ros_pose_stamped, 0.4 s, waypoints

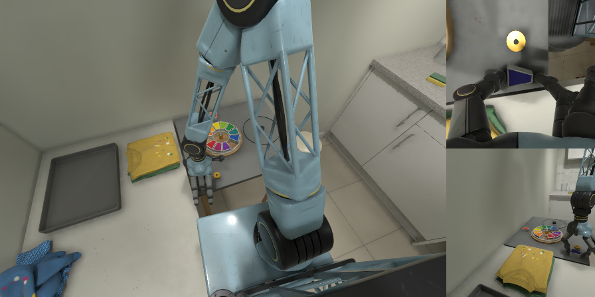R 402 190 29, -3 1 -100, -99 12 3, 60, tips 0 -43 176, 30 125 157, 0 40 178, -30 122 159. Camera 9 187 824, 55 -13 -83, -23 -97 0
pose: {position: {x: 0.4017, y: 0.1905, z: 0.0287}, orientation: {x: 0.662, y: -0.750, z: -0.013, w: 0.010}}
gripper: {position: 0.0603}
thumb: {thumb_x: 0.0000, thumb_y: -0.0432, thumb_z: 0.1756}
index: {index_x: 0.0303, index_y: 0.1245, index_z: 0.1567}
middle: {middle_x: 0.0000, middle_y: 0.0404, middle_z: 0.1781}
ring: {ring_x: -0.0303, ring_y: 0.1223, ring_z: 0.1592}

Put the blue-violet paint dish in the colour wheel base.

pose: {position: {x: 0.4018, y: 0.1904, z: 0.0287}, orientation: {x: 0.661, y: -0.750, z: -0.013, w: 0.010}}
gripper: {position: 0.0558}
thumb: {thumb_x: 0.0000, thumb_y: -0.0402, thumb_z: 0.1776}
index: {index_x: 0.0303, index_y: 0.1246, index_z: 0.1567}
middle: {middle_x: 0.0000, middle_y: 0.0384, middle_z: 0.1791}
ring: {ring_x: -0.0303, ring_y: 0.1250, ring_z: 0.1566}
